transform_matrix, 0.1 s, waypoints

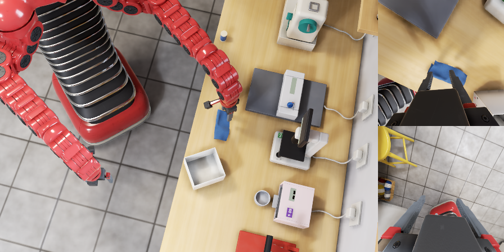R 648 -203 42, 0 0 -100, -52 -85 0, 80. L 674 368 65, 5 5 -100, 99 -15 4, 42. Camera 1081 -95 1657, -26 18 -95, 52 86 2
right matrix: 0.852 -0.523 -0.002 0.648 -0.523 -0.852 -0.001 -0.203 -0.001 0.002 -1.000 0.042; gripper: 0.080
left matrix: 0.147 0.988 0.047 0.674 0.988 -0.149 0.047 0.368 0.053 0.039 -0.998 0.065; gripper: 0.042

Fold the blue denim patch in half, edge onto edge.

right matrix: 0.857 -0.515 -0.001 0.648 -0.515 -0.857 -0.004 -0.203 0.001 0.004 -1.000 0.042
left matrix: 0.397 0.915 0.076 0.685 0.914 -0.401 0.057 0.353 0.083 0.047 -0.995 0.070
